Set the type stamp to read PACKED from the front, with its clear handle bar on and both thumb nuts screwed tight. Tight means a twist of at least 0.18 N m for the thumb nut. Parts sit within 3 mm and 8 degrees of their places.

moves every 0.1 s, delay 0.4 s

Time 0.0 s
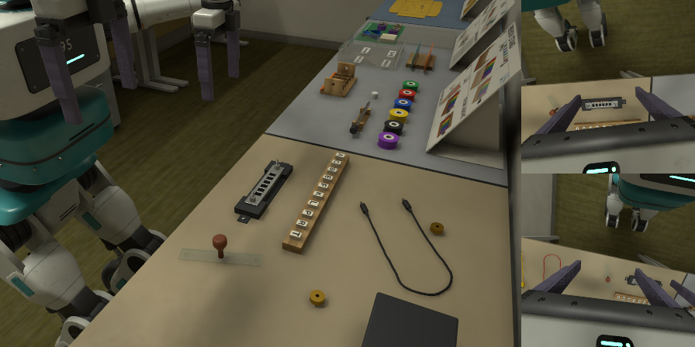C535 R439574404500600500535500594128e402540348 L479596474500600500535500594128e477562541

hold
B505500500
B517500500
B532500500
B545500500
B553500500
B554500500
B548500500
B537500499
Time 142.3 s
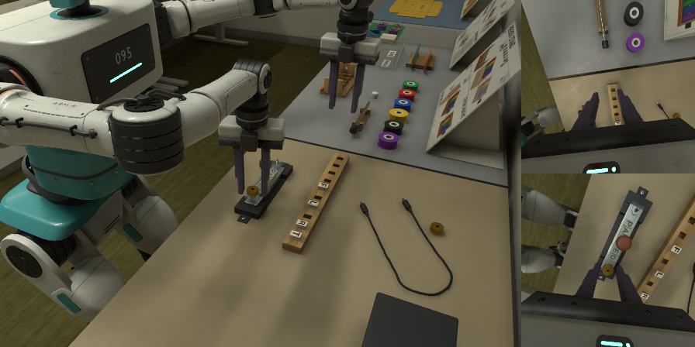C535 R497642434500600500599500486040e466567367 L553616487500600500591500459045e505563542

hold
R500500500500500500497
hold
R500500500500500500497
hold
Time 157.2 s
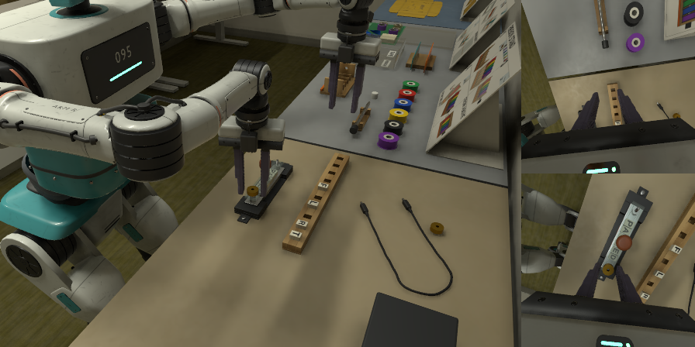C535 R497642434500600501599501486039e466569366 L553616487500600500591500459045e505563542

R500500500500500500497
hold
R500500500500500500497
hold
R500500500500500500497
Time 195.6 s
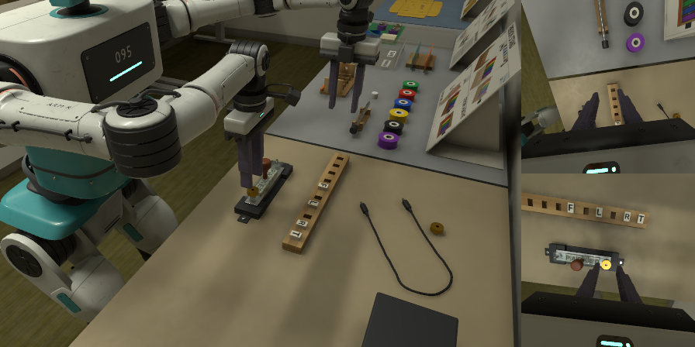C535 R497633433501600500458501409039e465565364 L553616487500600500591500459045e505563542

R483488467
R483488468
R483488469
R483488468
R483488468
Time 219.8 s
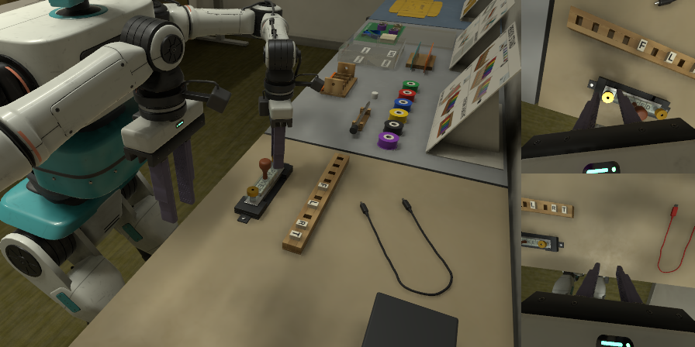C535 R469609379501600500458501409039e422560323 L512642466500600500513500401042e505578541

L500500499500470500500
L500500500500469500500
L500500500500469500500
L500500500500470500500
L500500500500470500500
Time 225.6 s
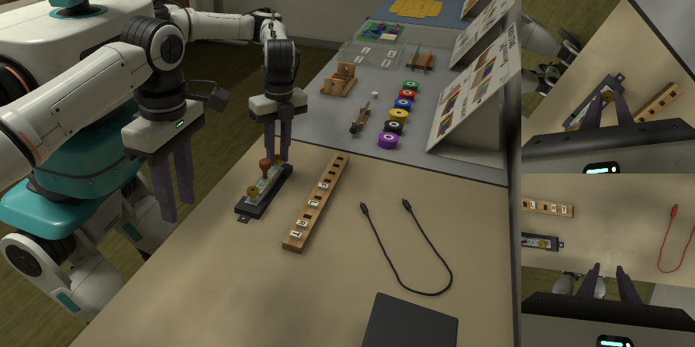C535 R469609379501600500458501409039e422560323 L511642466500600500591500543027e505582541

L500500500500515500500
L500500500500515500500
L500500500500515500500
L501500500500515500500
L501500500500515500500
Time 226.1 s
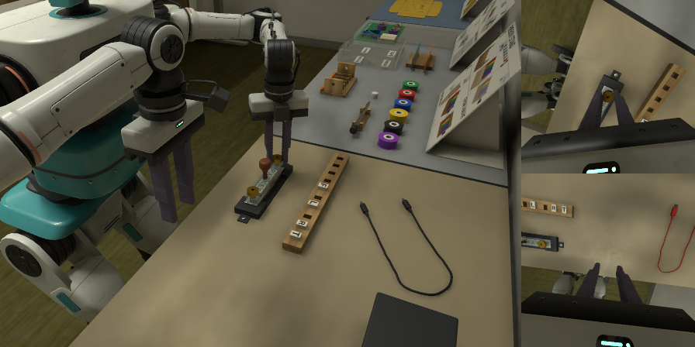C535 R469609379501600500458501409039e422560323 L512642466500600500599500515027e505582541

L500500500500515500500
L500500500500515500500
L500500500500515500500
L500500500500515500500
L500500500500515500500
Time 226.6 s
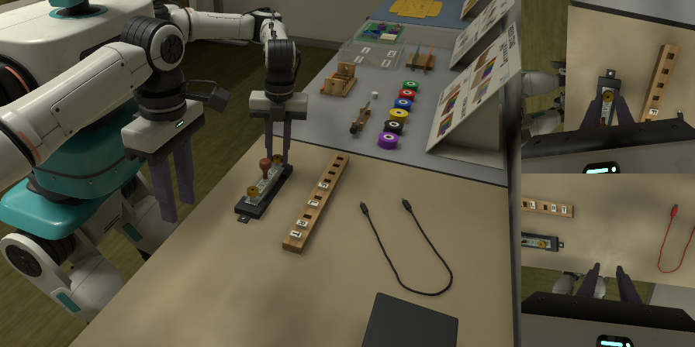C535 R469609379501600500458501409039e422560323 L512642467500600500599500489027e505582541

L500500500500515500500
L500500500500512500500
L500500500500506500500
L500500500500502500500
hold
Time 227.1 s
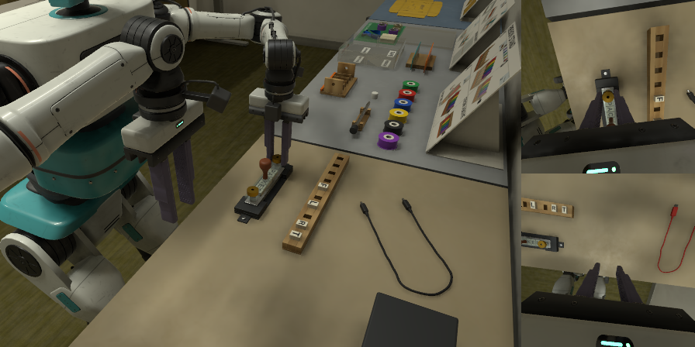C535 R469609379501600500458501409039e422560323 L512642467500600500592500461027e505581541

hold
L500500500500507500500
L500500500500521500500
L500500500500532500500
L500500500500536500500
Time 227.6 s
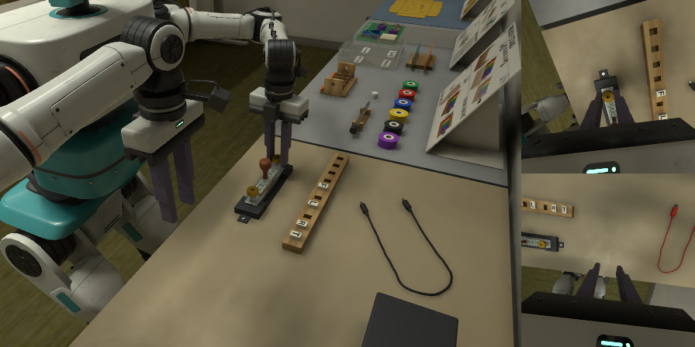C535 R469609379501600500458501409039e422560323 L512642467500600500587500450027e505581541

L500500500500537500500
L500500499500537500500
L501500499500537500500
L501500500500536500500
L501500500500536500500
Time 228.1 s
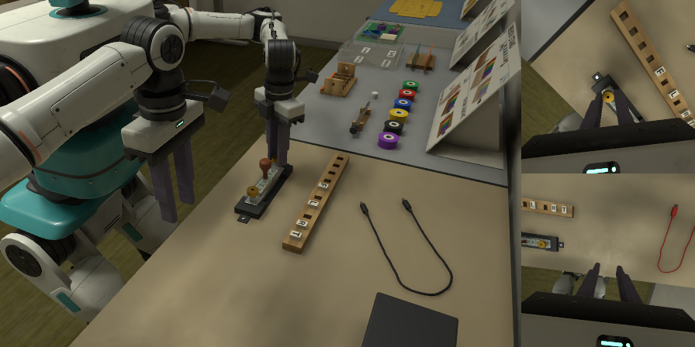C535 R469609379501600500458501409039e422560323 L512642467500600500553500415027e505581541

L501500500500537500500
L500500500500537499500
L500500500499536499500
L500500500500536500500
L500500500500536500500
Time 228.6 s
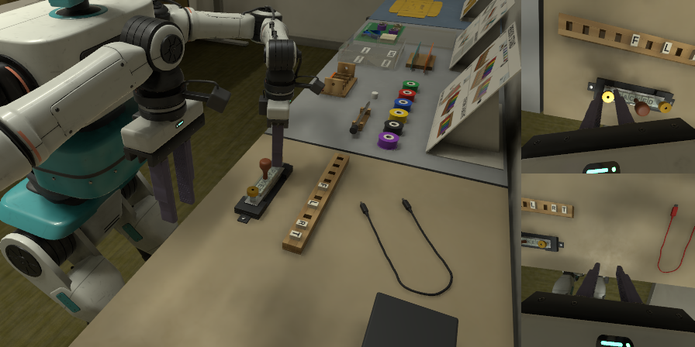C535 R469609379501600500458501409039e422560323 L512642466499600500486500401027e505581540

L500500500500537500500
L500500499500530500500
L500500499500515500500
hold
hold
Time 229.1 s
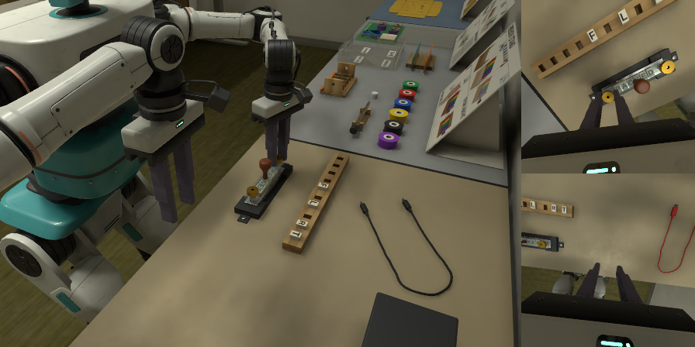C535 R469609379501600500458501409039e422560323 L512642466500600500430500428027e505581541

L500500500500500500515
hold
hold
hold
hold
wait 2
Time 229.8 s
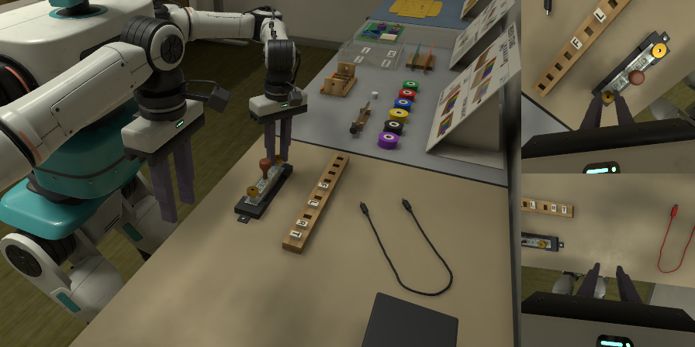C535 R469609379501600500458501409039e422560323 L512642466500600500413500450027e505581541

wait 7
L500500500500494500500
L500500500500482500500
L500500500500473500500
L500500500500470500500
L500500500500470500500
L500500500500470500500
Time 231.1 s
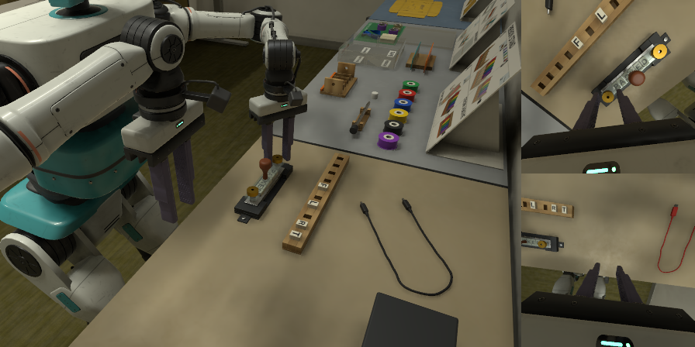C535 R469609379501600500458501409039e422560323 L512642466500600500415500447042e505581541

L500500500500470500500
L500500500500469500500
L500500500500469500500
L500500500500470500500
L500500500500470500500
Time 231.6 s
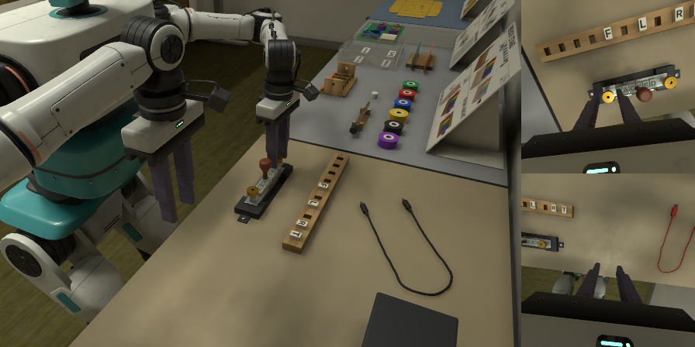C535 R469609379501600500458501409039e422560323 L512642466500600500450500413042e505582541

L500500500500470500500
L500500499500470500500
L500500499500470500500
L500500500500470500500
L500500500500470500500
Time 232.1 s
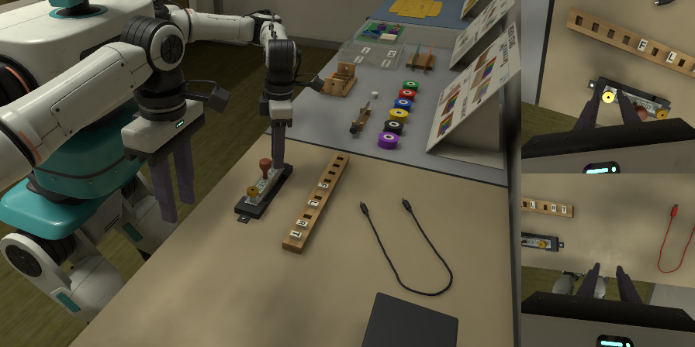C535 R469609379501600500458501409039e422560323 L512642466500600500507500400042e504583541

L501500500501470500500
L500500500501470500500
L500500500500469500500
L500500500500469500500
L500500500500470500500
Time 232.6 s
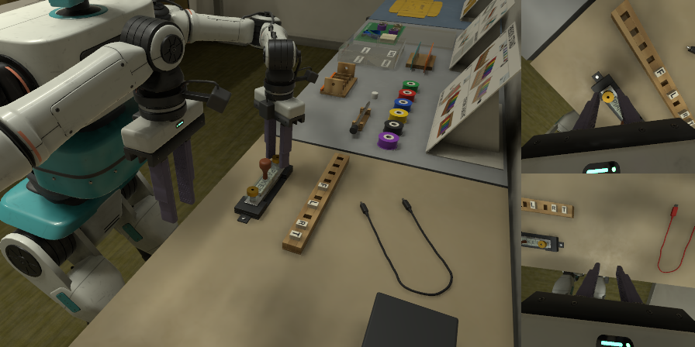C535 R469609379501600500458501409039e422560323 L512642467500600499565500424042e504585541

L500500500500470500500
L500500500500470500500
L500500500500470500500
L499500500500470500500
L499500500500470500500
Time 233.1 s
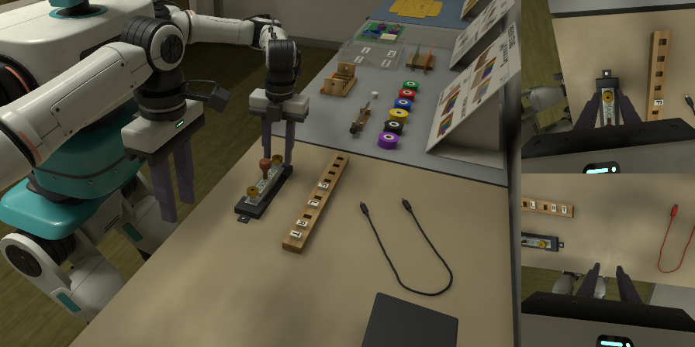C535 R469609379501600500458501409039e422560323 L512642467500600500596500472042e504586540

L500500500500470500500
L500500500500476500500
L500500500500488500500
hold
hold
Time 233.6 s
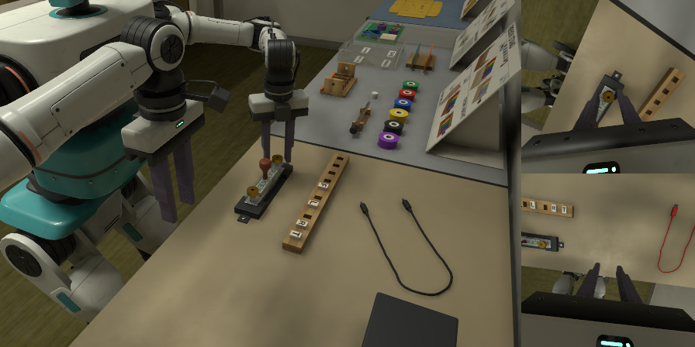C535 R469609379501600500458501409039e422560323 L511642466500600500596500529042e504587540

hold
hold
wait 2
L500500500500499500497
hold
hold
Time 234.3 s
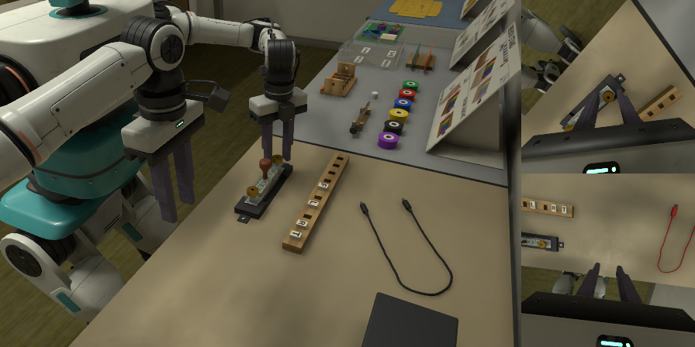C535 R469609379501600500458501409039e422560323 L511642466500600500587500549042e504588540

hold
L500500500500501500497
hold
L500500500500500500497
hold
L500500500500500500497
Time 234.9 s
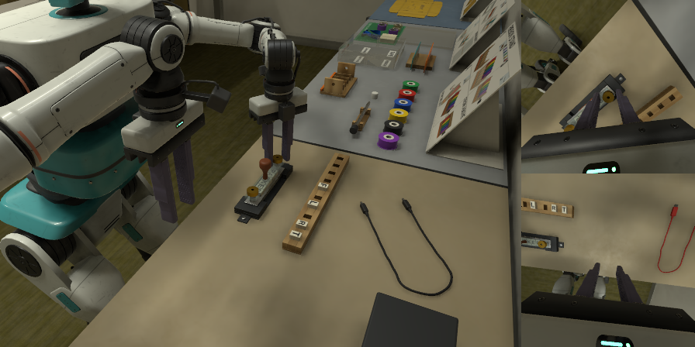C535 R469609379501600500458501409039e422560323 L511642466500600500586500550039e504588540

hold
L500500500500500500497
hold
L500500500500500500497
hold
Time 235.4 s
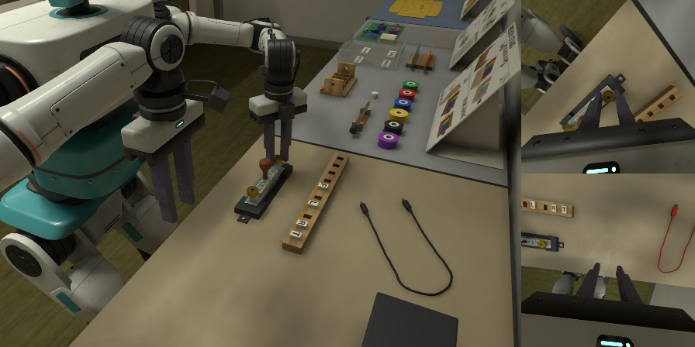C535 R469609379501600500458501409039e422560323 L511642466500600500587500550030e504588540

hold
L500500500500500500497
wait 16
L500500500500507500500
L500500500500523500500
L500500500500535500500
L500500500500539500500
L500500500500539500500
L500500500500539500500
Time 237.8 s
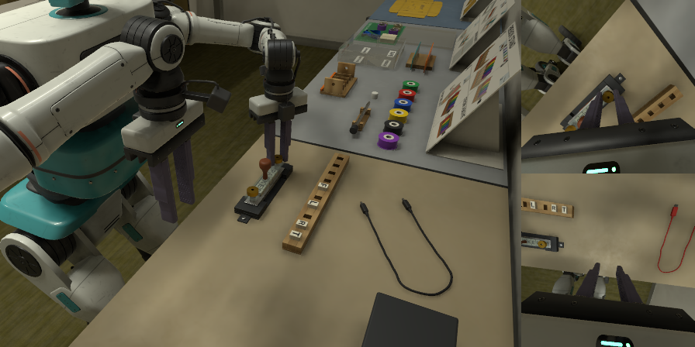C535 R469609379501600500458501409039e422560323 L511642466500600500589500546027e504588540

L500500500500539500500
L500500500500539500500
L500500500500539500500
L500500500500539500500
L500500500500539500500
